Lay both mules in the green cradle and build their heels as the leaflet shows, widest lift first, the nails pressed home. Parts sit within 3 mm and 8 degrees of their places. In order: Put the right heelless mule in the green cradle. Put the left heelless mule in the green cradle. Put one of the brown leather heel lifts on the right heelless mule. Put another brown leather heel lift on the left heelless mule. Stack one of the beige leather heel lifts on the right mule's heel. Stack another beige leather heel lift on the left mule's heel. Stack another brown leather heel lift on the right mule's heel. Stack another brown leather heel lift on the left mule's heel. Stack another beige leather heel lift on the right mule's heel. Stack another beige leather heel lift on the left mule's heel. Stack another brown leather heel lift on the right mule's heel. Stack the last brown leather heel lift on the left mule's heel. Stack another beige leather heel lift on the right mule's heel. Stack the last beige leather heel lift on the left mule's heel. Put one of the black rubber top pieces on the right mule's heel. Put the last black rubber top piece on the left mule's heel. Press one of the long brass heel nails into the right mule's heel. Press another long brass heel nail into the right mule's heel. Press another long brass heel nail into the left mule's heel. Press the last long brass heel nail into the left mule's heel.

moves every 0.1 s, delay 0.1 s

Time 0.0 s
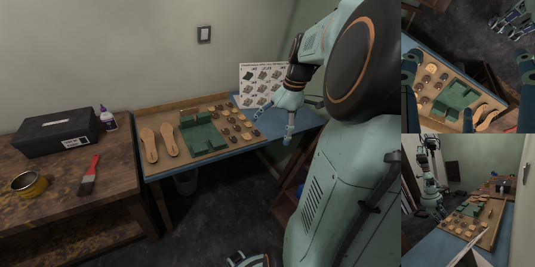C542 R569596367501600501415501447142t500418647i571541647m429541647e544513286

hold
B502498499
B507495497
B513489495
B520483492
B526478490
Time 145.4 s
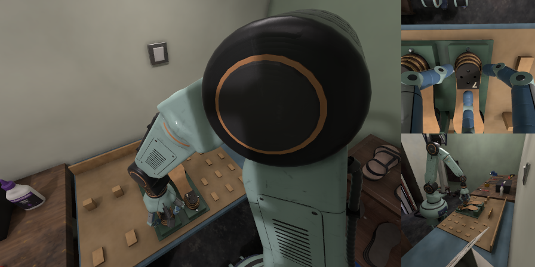C542 R470646311500600500400500497053t500465646i530517647m470517647e518517283

R500482500
R500478499
R500479499
R499487500
hold
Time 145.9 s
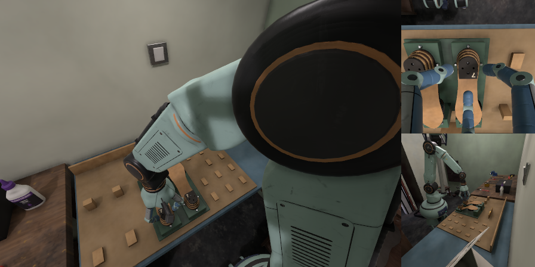C542 R470637311500600500400500497053t500465646i530517647m470517647e524514279

hold
hold
hold
Rt500492503i507504502m493504502
Rt500480504i521512504m479512504
Rt500465503i534519502m470518502
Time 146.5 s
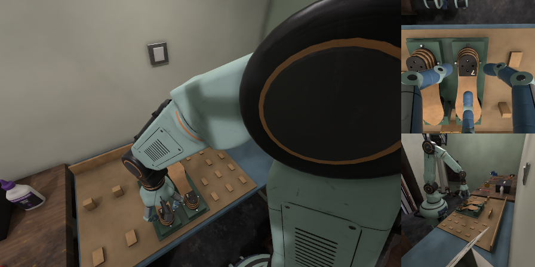C542 R470637311500600500400500497069t500457649i537521649m463521649e524514279

Rt500464498i532519498m466519498
Ri523513496m477513496
Rt500485496
Rt500492498i505503498
Rm498501499
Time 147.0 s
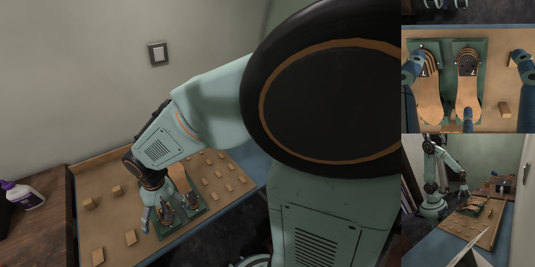C542 R470637311500600500400500497142t500418647i570540647m430540647e524514279

Rt500499500
R500500503t500508501i494497500m506497500
R496500512500502500500t500514500i489494500m511494500
R491500524500505500500i490494500m510494500
R487501537500507500500t500509499i491494499m509495499
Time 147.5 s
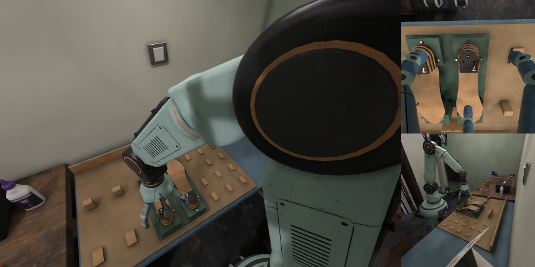C542 R469636315500600500400500499129t500427647i563536647m438536647e523514281

R484501546500509500500t500506500i490494500m510494500
R483500550500510500500t500505500i490494500m510494500
R483500550501510500500t500505500i489494500m511494500
R483500551501510500500t500507500i490494500m510494500
R482501551501510500500t500508500i490494500m510494500
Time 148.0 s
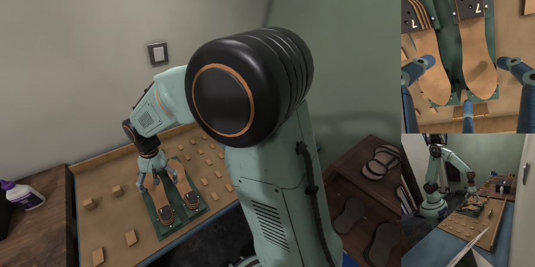C542 R459636343501600499402501518097t500438647i547527647m454527647e511524296

R482503550501510501500t500509500i489494497m510494497
R482505550501510501500t500509500i489494494m510494494
R483509550501510500500t500509500i490494490m510494490
R483514549501510500500t500509500i489494489m511494489
R484519546501509500500t500512495i490495492m510494492
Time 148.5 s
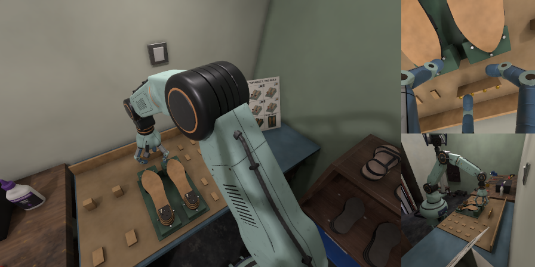C542 R449640370501600499407501537062t500452647i530517637m470517637e501540312

R485521542501508501500t500512491i491495496m509495496
R488518533501507501500t500512488i492495498m508495498
R492512523501505500500t500512490i495497499m505497499
R496506511t500509494i495497499m505497499
R499502503t500507498i497498500m504498500
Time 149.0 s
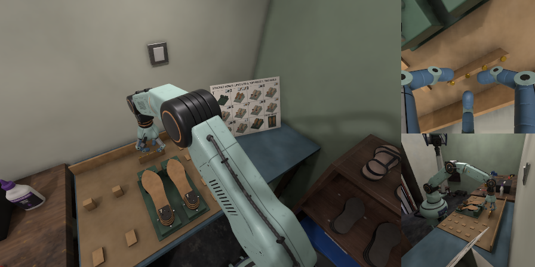C542 R444648385501600499411501546033t500471633i519511633m480511633e495555322

Rt500505500
Rt500505500
hold
R500503500t500504498i497498498m503499498
R500511501t500501499i498499499m501499499
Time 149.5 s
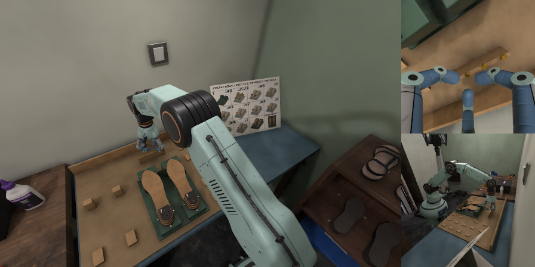C542 R444648385500600500411500546025t500478633i517510633m483510633e495555322

R501518502t500502499i496498498m504498498
R501517502t500500501i499500500m500499500
R501512501t500503500i497499499m503498499
R500506500t500501501i503502502m497502502
hold
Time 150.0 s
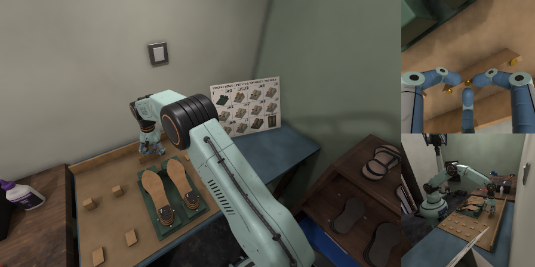C542 R444655386500600500411500546018t500481632i513508631m486508631e494559324

R500501500500501500500m497502501
Ri505502503
R500501499500500500500
Ri505503503
Ri506503503
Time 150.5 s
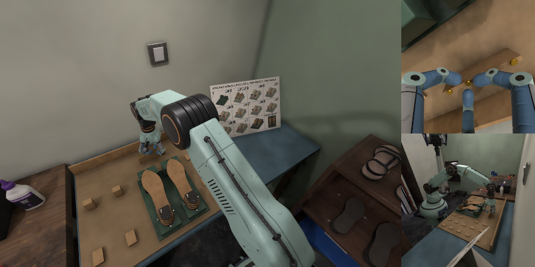C542 R444655386500600500412500547021t500480633i515509631m483510632e494558324

Rt500506500i499499502m504498500
Rt500505500i498498502
Rt500505500m504498500
Rt500504500i497498501m504497500
Rt500504500i497498501m504497500
Rt500504500i497498501m504497500
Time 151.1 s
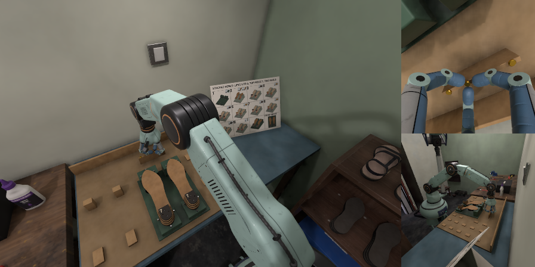C542 R444655386500600500412500547011t500487633i512507632m488507633e494558324

Rt500504500i497498501m499500500
Rt500500499i497498501m499500499
Rt500499499i497498501
Ri497498501
Ri497498501
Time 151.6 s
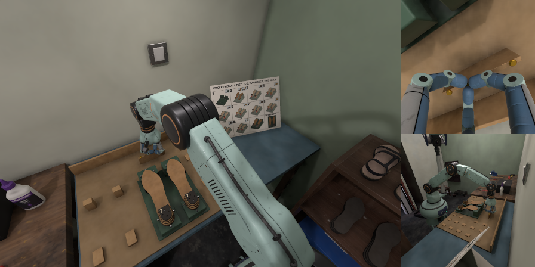C542 R444655386500600500412500547007t500489632i508505631m488507633e494558324

Ri501501501
Rt500502499i499499499m503498498
Rt500504498i496498497m506497497
Rt500505497i494497496m507496495
hold
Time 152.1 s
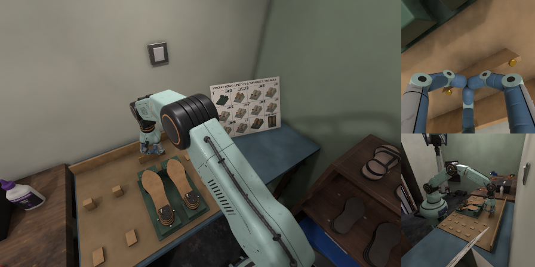C542 R444655386500600500412500547006t500489632i507504631m489507632e494558324

hold
R500497501
R500491501
R501481501
R502473498t500504498i495497497m505496497
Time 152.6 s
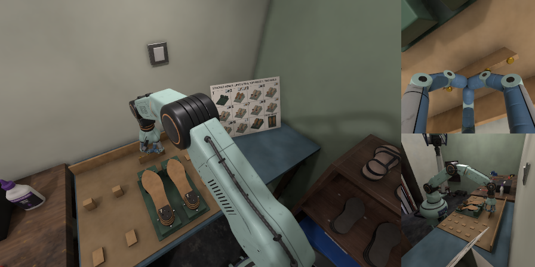C542 R444651386500600500412500547004t500490632i506504631m489506632e495556323

R506466492t500503498i496497497m504497498
R512464484
R521469472
R528478463t500504497
R531487459m505497497
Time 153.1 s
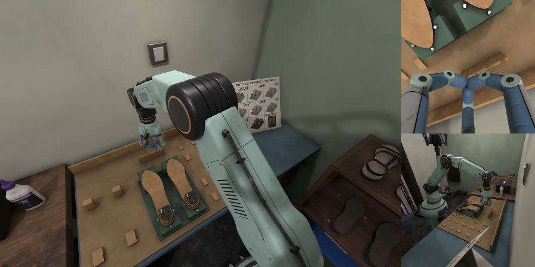C542 R451636377500600500412500547004t500489632i506504632m489506632e501543316

R532493458t500505497i495496496m506497496
R532498458
R533501458
R533502457
R533501457
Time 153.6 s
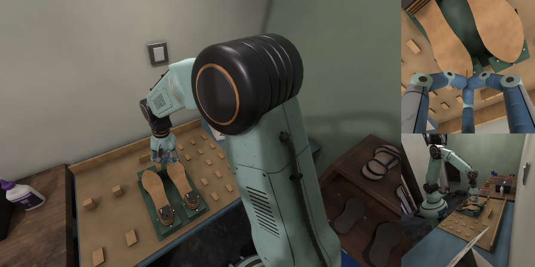C542 R471634352500600501412499547004t500490632i506504632m489506632e517522297

R532501458
R532502458
R532502458
R530501460
R524501468
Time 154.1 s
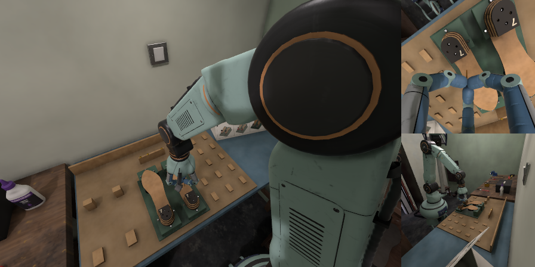C542 R488635329500600501412499547004t500490632i506504632m489506632e530513281

R517501477t500504497i496496496m505497497
R509500489m504497498
R503500497t500503498i497497497
Rm504498498
hold
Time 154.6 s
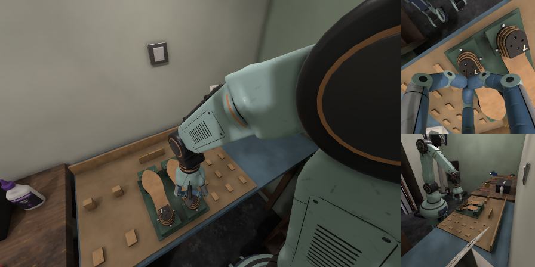C542 R493635323500600500412500547004t500490632i506503632m489506632e534511276

hold
R500500500500499500500
hold
hold
R502503504
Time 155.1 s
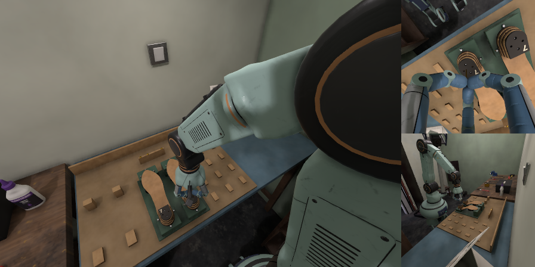C542 R493635323500600500411500546004t500490632i506503632m489506632e534511276

R504505507
R503505506
R501503503
R500502501
R500503501
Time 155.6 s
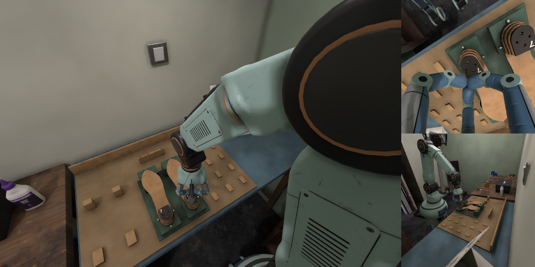C542 R494637325500600500411500546004t500490632i506503632m489506632e532512279

R500504501
R500504501
R500503501
R500501500
hold
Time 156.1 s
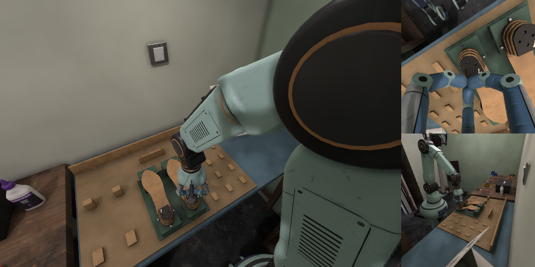C542 R494639326500600500411500546004t500490632i506503632m489506632e531512280

hold
R501508499
R502516499i496496496m503498498
R502519500
R501517500t500504498i496498497m505497497
R500513500
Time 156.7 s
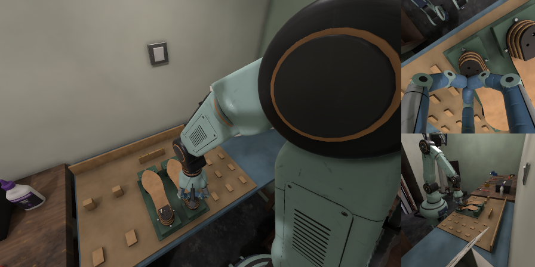C542 R495645326500600500411500546003t500490632i506503631m490506632e528514284

R500509500t500502499i497499499m502498498
Rm502498499
Rt500502499i496498498m503498498
Rt500503499
Rt500502500i497498499m502498499
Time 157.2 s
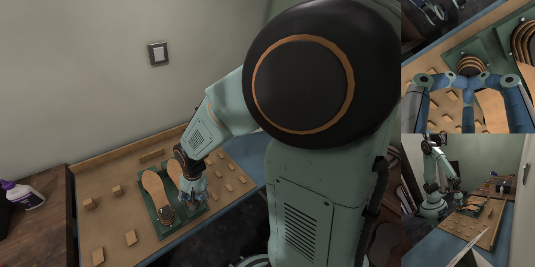C542 R495648325500600500411500546000t500492631i505503631m492505631e527515286

hold
R501503501t500502499
R501504501m502498498
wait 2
Rt500501500i498499499m502499499
Ri499499500m501499500
Rt500499500i501500500m499500500
Rt500496500i503501500m497502500
Rt500494500i505503500m495503500
Rt500489502i511506502m490505502
Rt500490503i511507503m489505503
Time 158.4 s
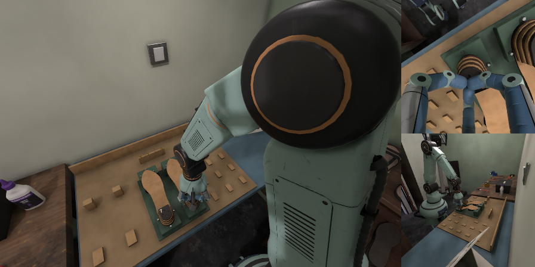C542 R495648326500600500411500546007t500488630i508505630m490507630e526515286

Rm493503503
R499500501t500496502
R496495505t500499502i502501502m499500502
R492489511t500501501m500500501
R485489523
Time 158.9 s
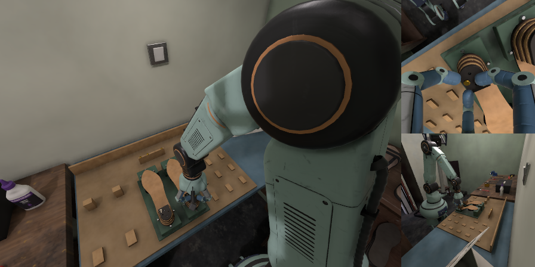C542 R494647327500600500411500546025t500479633i518510632m482510633e527515286

R477493535
R472497543
R470498546
R470498546
R470497546
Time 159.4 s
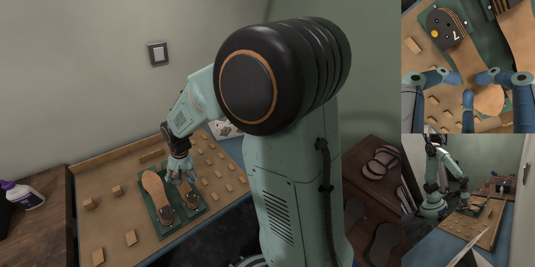C542 R480643347500600499411501546024t500481633i517510633m482510633e517523299

R470498546
R470500546501501501500
R470503546
R470505545
R472508544
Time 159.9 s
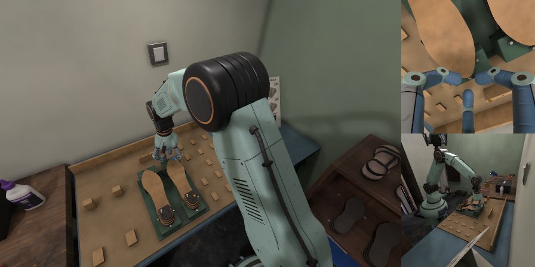C542 R464643372500600499412501547024t500481633i517510633m482510633e506538314

R473510542
R478510534
R484508524
R492504512
hold
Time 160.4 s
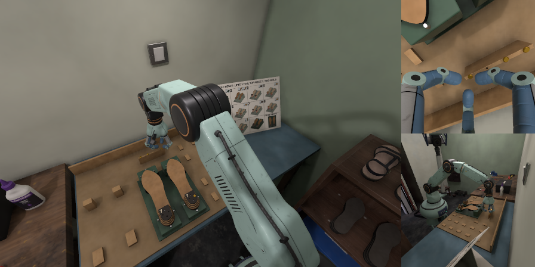C542 R452648390500600500412500547024t500481633i517510633m482510633e499554324

hold
R500500500
R500501500
R501507500
R501512500
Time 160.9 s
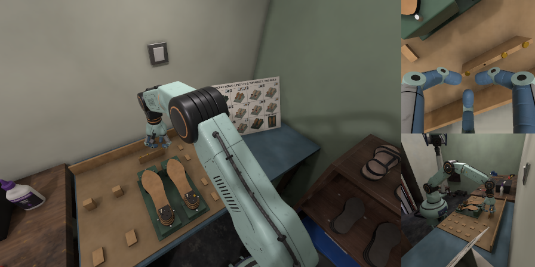C542 R452648390500600500412500547024t500481633i517510633m482510633e499554324

R501514501
R501513500
R501511500
R500507500
R500504500
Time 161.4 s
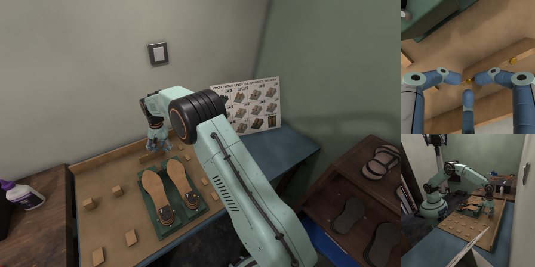C542 R452655390500600500412500547024t500481633i517510633m482510633e498557326

hold
R500502500i500500501
hold
Rt500505500i497498501m504497500
hold
Rt500505500i497498501m504497500
Rt500504500i497498501m505498500
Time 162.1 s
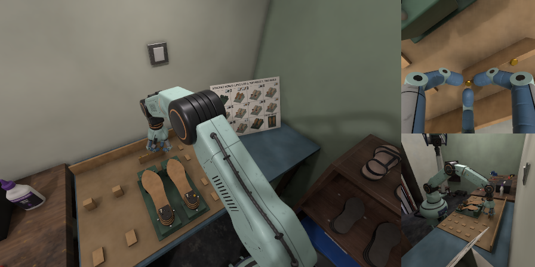C542 R452655390499600500412499547018t500484633i515508632m485508633e498557326

Rt500504500i497498501m505498500
Rt500504500i497498501m505498500
Rt500505500i497498501m500500499
R501501500t500503500i497498501
Rt500500499i497498501
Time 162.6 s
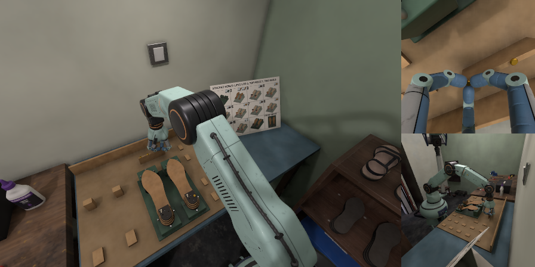C542 R452655390500600500412499547007t500490634i510506632m489508633e498557326

Ri497498501
Rt500502499i500501501
Rt500504498i498499498m503498498
Rt500506497i495498496m506496496
Rt500507496i494496495m507495495
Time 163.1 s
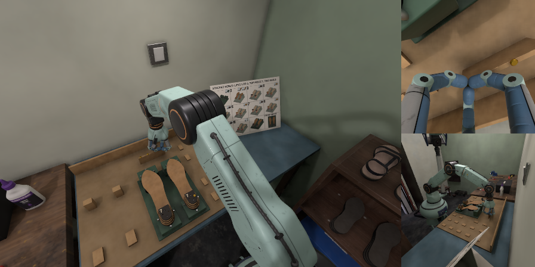C542 R452655390500600500412500547006t500491633i508505632m488508632e498557326

hold
hold
hold
hold
hold
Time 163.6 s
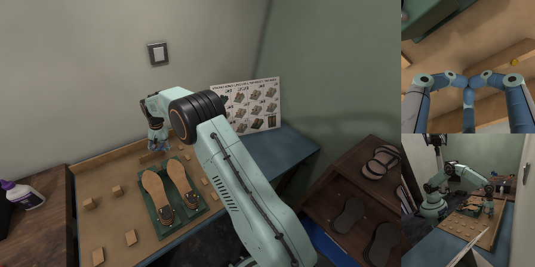C542 R452655390500600500412500547006t500491633i508505632m488508632e498557326

hold
hold
R500497501i493498496m507494495
R500492501
R500482501
